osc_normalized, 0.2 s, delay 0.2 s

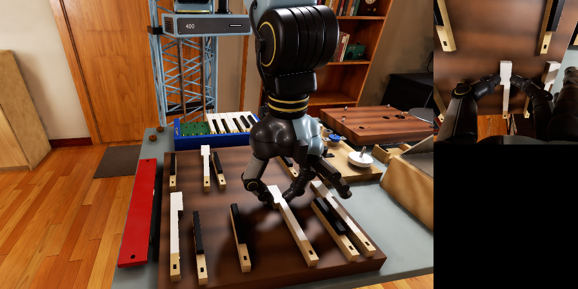R 881 -131 25, 2 8 -100, 27 96 8, 17, tips 0 -22 175, 30 119 162, 0 18 177, -30 118 162. Camera 1136 -387 337, -78 37 -51, 42 91 1

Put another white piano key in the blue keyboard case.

[-0.072, -0.004, 0.186, 0.000, 0.000, 0.000, 0.97, 0.000, 0.000, 0.000, 0.000, -0.032, 0.018, 0.000, 0.000, 0.000, 0.000, -0.030, 0.016]
